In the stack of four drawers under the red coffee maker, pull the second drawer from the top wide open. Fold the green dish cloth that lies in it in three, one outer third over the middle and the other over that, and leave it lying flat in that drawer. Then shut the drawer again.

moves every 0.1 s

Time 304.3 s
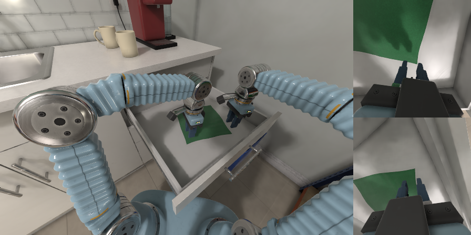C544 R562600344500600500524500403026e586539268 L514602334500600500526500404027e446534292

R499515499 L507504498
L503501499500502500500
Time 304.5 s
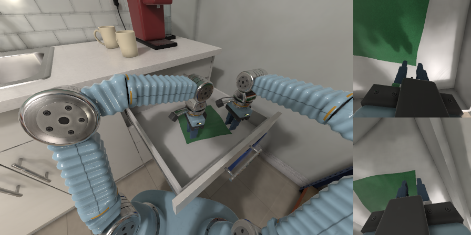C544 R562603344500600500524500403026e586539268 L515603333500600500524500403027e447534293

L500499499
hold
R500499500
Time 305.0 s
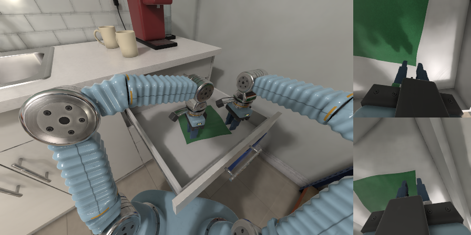C544 R562603344500600500524500403026e586539268 L515603333500600500523500403027e447534293

R499499500 L499497499
hold
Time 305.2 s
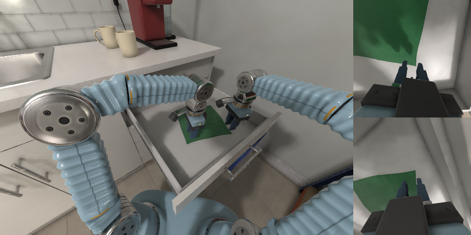C544 R562603345500600500524500403026e586539268 L515603333500600500523500403027e447534293

hold
hold
R499510498 L499510498
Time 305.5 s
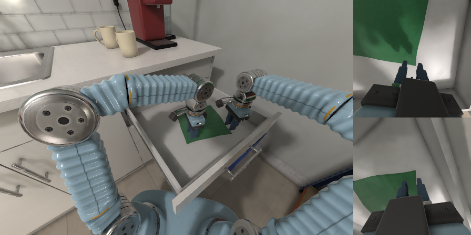C544 R562603345500600500524500403026e586539268 L515603333500600500523500403027e447534293

R498520497500501500500 L500521497
R498525497 L500526497
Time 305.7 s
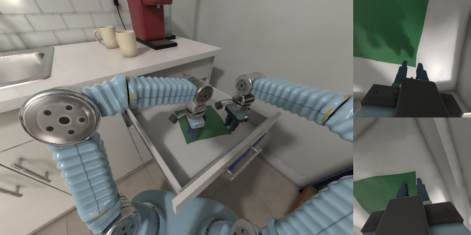C544 R562607344500600500523500403026e586539268 L515607333500600500524500403027e447534293

R498520498 L501521498
R499515498 L500515498
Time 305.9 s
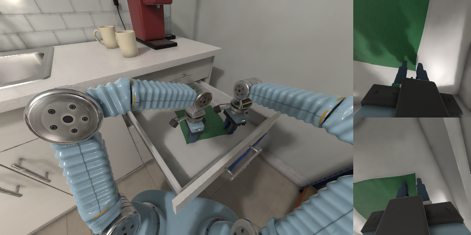C544 R561611344500600500523500403026e587540269 L515611333500600500524500403027e448534294

R499511499 L500511499
R500506499 L499506499
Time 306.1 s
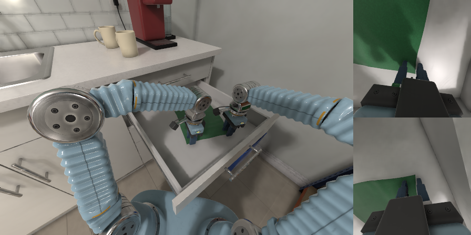C544 R561614344500600500523500403026e587540269 L516614332500600500523500403027e448535294

R500502500500500500493 L499502500500500500491
R499502501 L499502501
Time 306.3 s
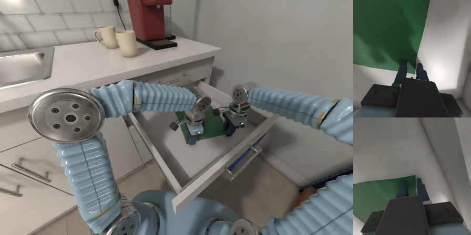C544 R561614344500600501523501403026e587540269 L516614333500600500523500403025e448535295

R499502502499500500474 L499502502500500500490
R499502502 L499502503500500500491
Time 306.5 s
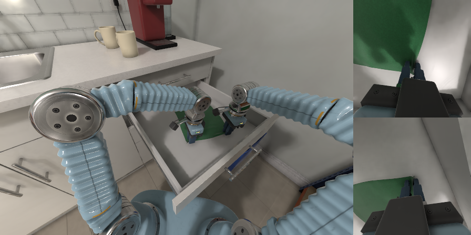C544 R561614345500600501523501403005e587540270 L516614333500600500523500403015e448535295

R499502502 L499502503500500500493
R499502503 L498502504
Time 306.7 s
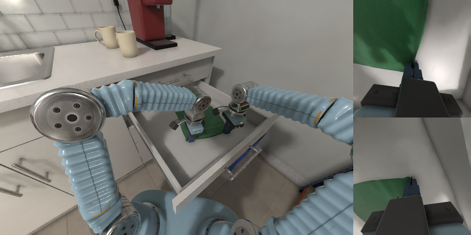C544 R561614345500600500523500403002e587540271 L515614334500600501523501403007e448535295

R499502504 L498502504499500500495
R499501503 L498501503
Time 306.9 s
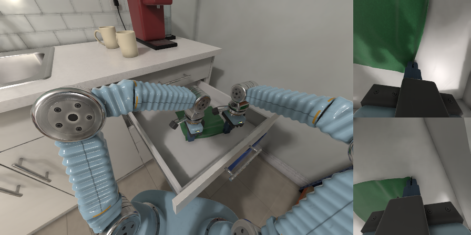C544 R561614346500600500523500403002e587541272 L515614334500600500523500403003e449535295

R499499501 L499499501
R499494500 L499494501
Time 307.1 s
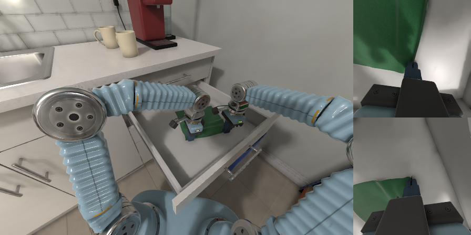C544 R561614346500600500523500403002e587541272 L515614335500600500523500403002e448535296

R499489500 L499489500
R499489500 L499489500
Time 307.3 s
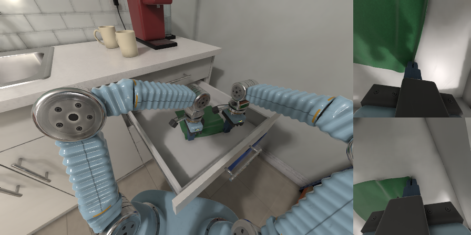C544 R561612346500600500523500403002e587541271 L515612335500600500523500403002e448535295

hold
hold
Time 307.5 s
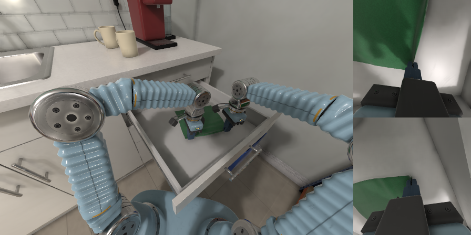C544 R561611346500600500523500403002e587540271 L515611335500600500523500403002e448535295

hold
R502499488 L502498488
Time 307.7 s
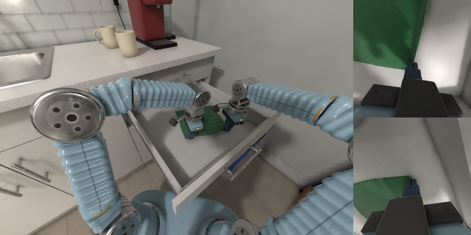C544 R561611346500600500523500403002e587540271 L515611335500600500523500403002e448535295

R505498479 L505497478
R504491481 L504491481
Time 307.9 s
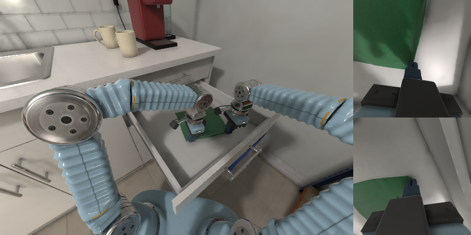C544 R562611341500600500523500403002e586539267 L516611330500600500523500403002e448534293

R501485494 L501485494
R497482509497500499500e503506515 L497481511497500499500
